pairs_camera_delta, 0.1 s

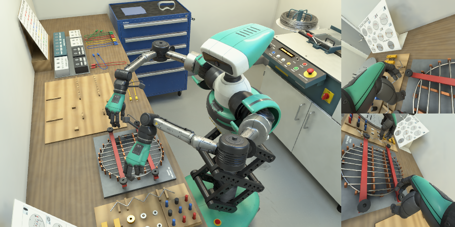R -243 38 1337, -3 78 62, -32 58 -75, 38, tips 15 20 124, 24 73 125, 6 73 126, -10 40 66, -21 39 60. L -141 228 1100, -2 78 63, 47 -54 69, 38, tips 15 -20 124, 24 -73 125, 6 -73 125, -10 -40 65, -22 -40 58. Base. Camera 965, 1 -78 -63

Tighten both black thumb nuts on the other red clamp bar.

R: position x=+43 y=-8 z=+12 rotation rx=+0.0 ry=+5.8 rz=+4.0 grip=+1 thumb thumb_x=+0 thumb_y=+0 thumb_z=+0 index index_x=+0 index_y=+1 index_z=+0 middle middle_x=+0 middle_y=+0 middle_z=+0 ring ring_x=+0 ring_y=+0 ring_z=+0 little little_x=+0 little_y=+0 little_z=+0 | L: position x=+44 y=-10 z=+12 rotation rx=+0.0 ry=+1.2 rz=+0.9 grip=+1 thumb thumb_x=+0 thumb_y=-1 thumb_z=+0 index index_x=+0 index_y=+0 index_z=+0 middle middle_x=+0 middle_y=-1 middle_z=+0 ring ring_x=+0 ring_y=+0 ring_z=+1 little little_x=+0 little_y=+0 little_z=+0 | base forward=+0 left=+0 turn_left=+0.0
